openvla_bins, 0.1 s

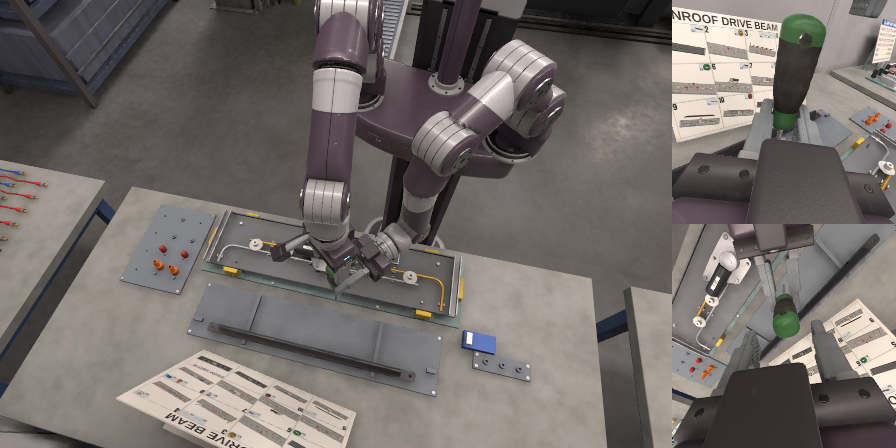R -10 78 754, 2 50 87, 60 69 -41, 60. L -1 130 849, -81 55 -21, -58 -70 41, 26. Base. Camera 1015, -2 -50 -87

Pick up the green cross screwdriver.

129 133 136 128 126 125 162 127 128 128 126 128 128 0 128 128 128
